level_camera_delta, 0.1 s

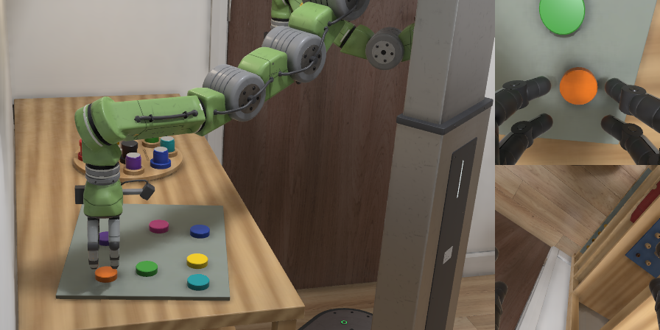R 118 662 2167, 0 100 0, -60 0 -80, 126, tips 18 -74 147, 18 74 147, -18 74 147, -18 -74 147. L -223 744 1328, 0 100 0, 14 0 -99, 44, tips 18 30 146, 18 -30 146, -18 -30 147, -18 30 147. Base. Camera 802, 2 39 92, 100 -5 0

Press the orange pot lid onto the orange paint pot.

R500500500500500500500 L501517499500500500497t500498500i500502500m500502500r500498500 B500500500
